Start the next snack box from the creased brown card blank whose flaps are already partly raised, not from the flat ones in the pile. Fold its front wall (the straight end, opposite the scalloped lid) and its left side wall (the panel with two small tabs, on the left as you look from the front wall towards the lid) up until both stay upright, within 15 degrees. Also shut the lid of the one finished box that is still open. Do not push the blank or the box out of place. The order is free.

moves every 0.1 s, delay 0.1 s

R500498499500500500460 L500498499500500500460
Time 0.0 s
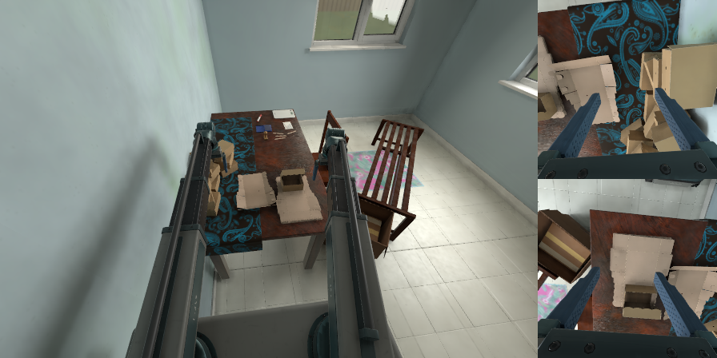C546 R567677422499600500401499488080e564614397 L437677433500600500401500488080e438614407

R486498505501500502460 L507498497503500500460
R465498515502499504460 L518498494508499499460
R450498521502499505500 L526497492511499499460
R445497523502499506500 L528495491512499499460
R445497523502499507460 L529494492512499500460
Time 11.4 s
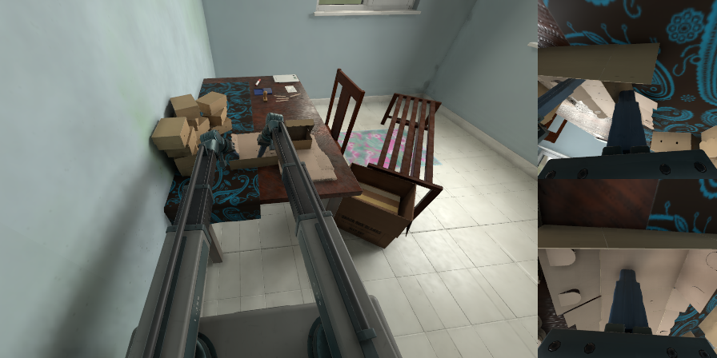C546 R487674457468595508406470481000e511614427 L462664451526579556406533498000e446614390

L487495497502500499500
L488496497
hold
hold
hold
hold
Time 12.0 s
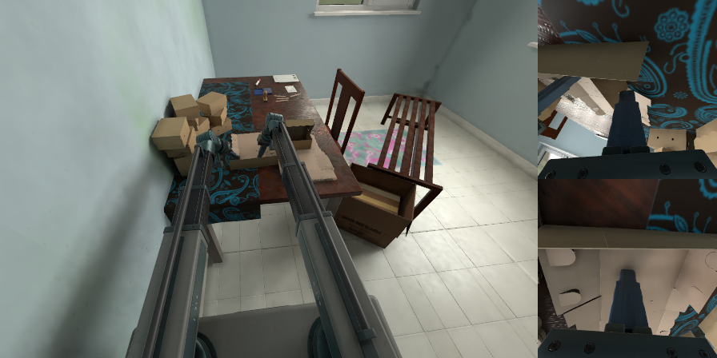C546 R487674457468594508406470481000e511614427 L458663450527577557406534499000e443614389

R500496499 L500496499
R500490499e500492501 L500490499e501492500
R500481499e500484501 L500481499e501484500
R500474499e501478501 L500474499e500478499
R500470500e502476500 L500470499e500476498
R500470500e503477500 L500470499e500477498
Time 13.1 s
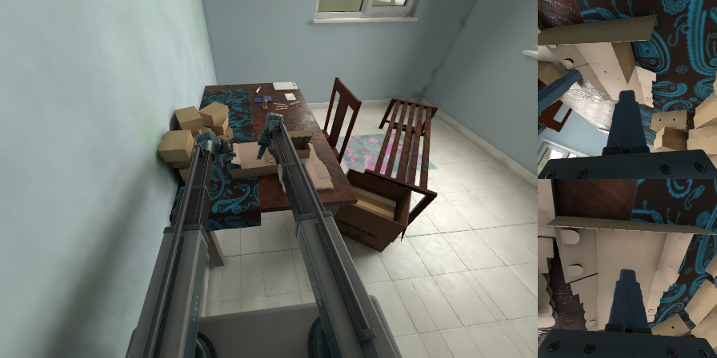C546 R486674457468594508406470481000e511614427 L458663450527578557406534499000e443614389

hold
hold
R503493506505501505500 L503495494502500499540
R506487513510502511500 L505492490504500498540
R508483516513503512500 L506490487505500498540
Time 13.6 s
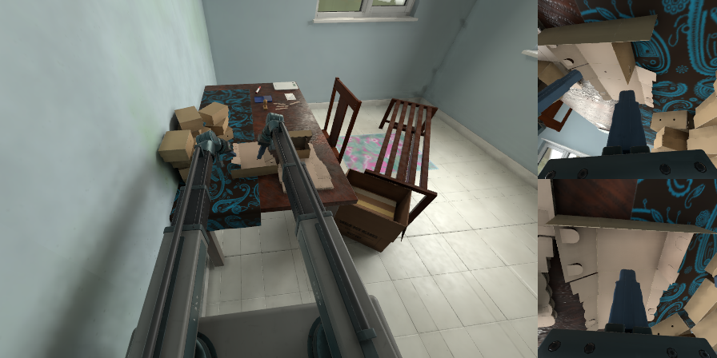C546 R487673458466593511407468481000e513614426 L459663450527577558406534499000e443614388

R509482518515504510500 L505490488505500498540
R510482518517505506500 L505490488505500498540
R512481518518505504500 L505490488505500498540
R513481518518505502500 L505490487505500498539
R514481519517506500500 L505490487505500498500
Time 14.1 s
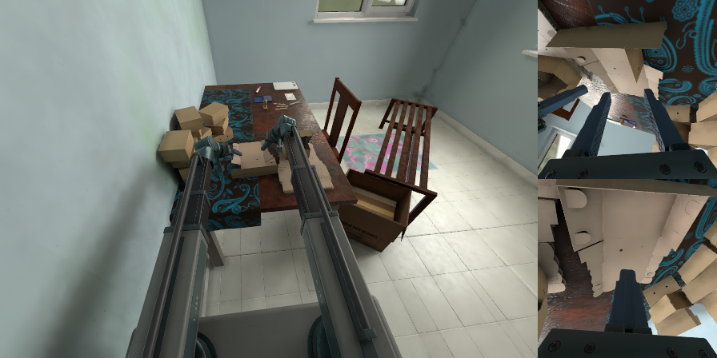C546 R491666466455582534411460478000e524614419 L461659444530571564407537502048e444614378

R516481518517507498500 L506490487505500498500
R518481517517507496500 L505490488504500498500
R520482517516507494500 L503493492503500498500
R521482518515507492500
R524481518515507491500
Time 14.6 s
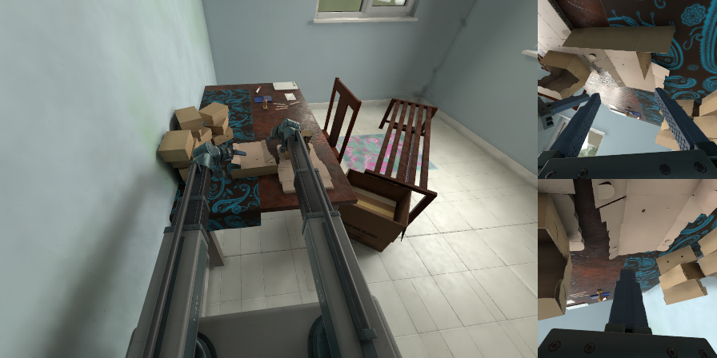C546 R499657476462568562408470477000e526614412 L464655438532565569409540505080e445614369

R528480518514508491500
R535480518513508491500
R539481517512506491500
R542486513508505492500
R543492508504504493500
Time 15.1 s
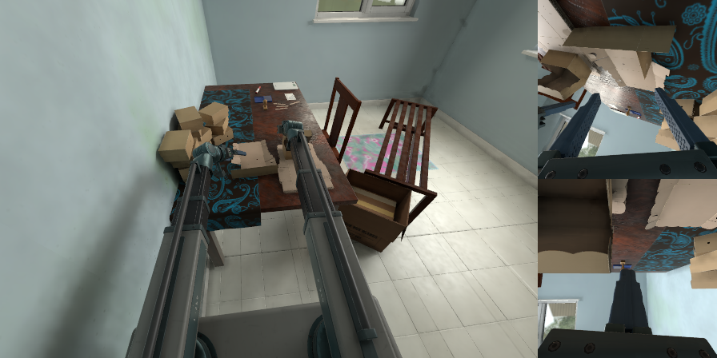C546 R517648488483553583401492485000e530614411 L464655438532564570409541505080e445614369

R542499503500503495500
R536506498496502497500
R526513491492501498500
R516517484489500499500
R508520481487500499500
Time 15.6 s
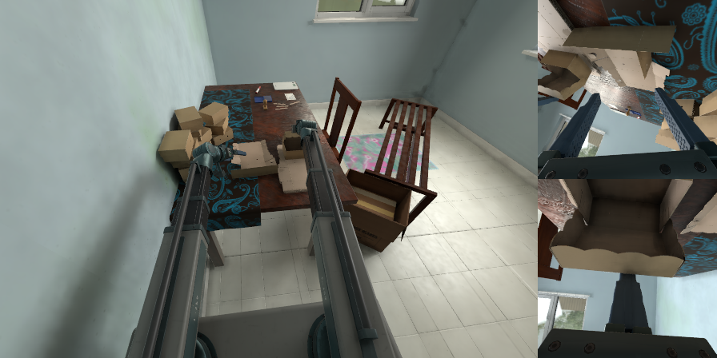C546 R536650489491556582401500489000e542614412 L463655438532564569409541505080e445614369

R503522481486500498500
R501524485484500498500
R501525490482501498500
R501524494482501498500
R500521496482500498500
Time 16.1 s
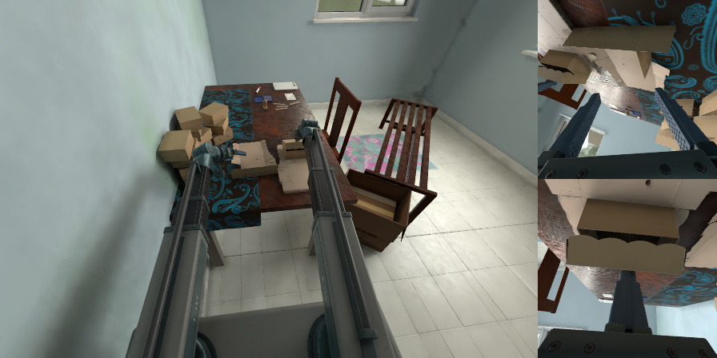C546 R539662481493576564401500489000e543614415 L464655438532564570409541505080e445614369

R500514498487500499500
R499507499492500500500
R499503499495500500500
R500502499496500499500
R500501499497500499500
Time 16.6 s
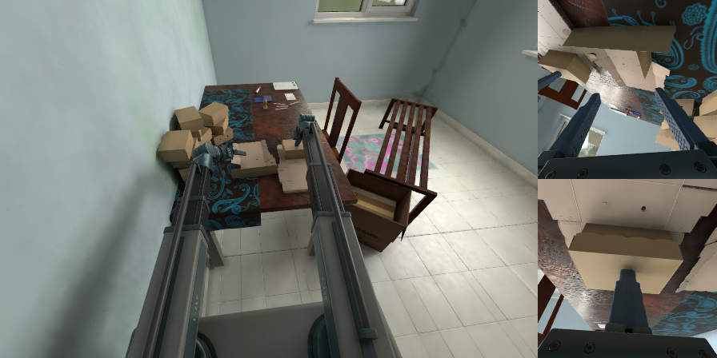C546 R538670480494588547401500489000e542614425 L464655438532564569409541505080e445614369

hold
R500496499502500500500
R500491499507500501540
R501485498512500502540
R501479497516500502540
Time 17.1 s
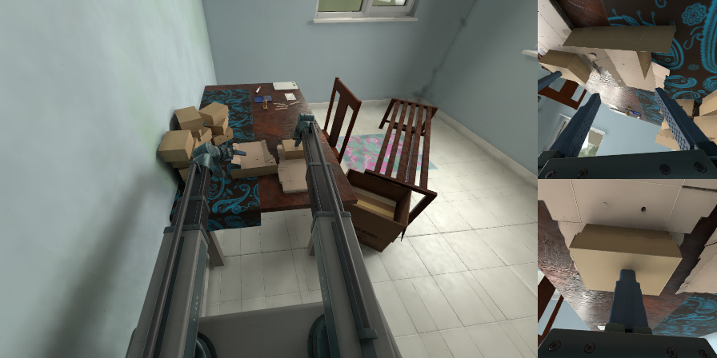C546 R538669480495588548401500489000e542614424 L464655438532564569409541505080e445614369

R500475495518500502540
R500472491518500501540
R501471484518500501540
R502471479517500502538
R502480485511500501500
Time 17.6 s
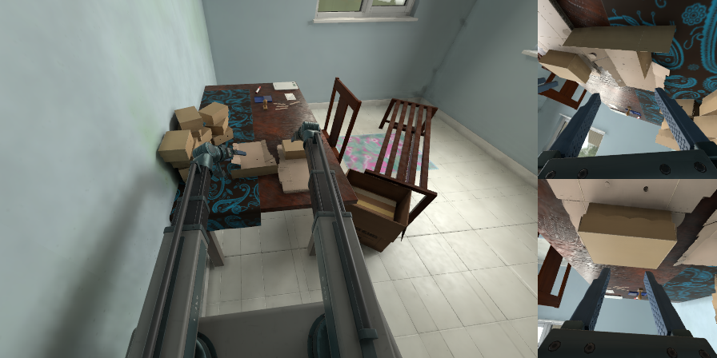C546 R539658476492569572401500489057e544614406 L464655438532564570409541505080e445614369

hold
hold
hold
R500498498
hold
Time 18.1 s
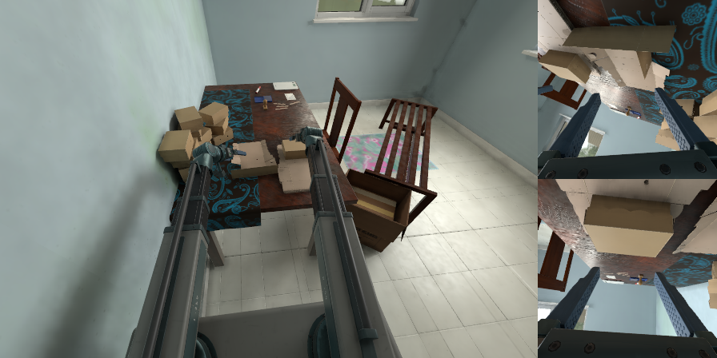C546 R539653473492562578401500489080e545614399 L464655438532564569409541505080e445614369

R500498498 L500498498
R499498498
hold
hold
R500498499
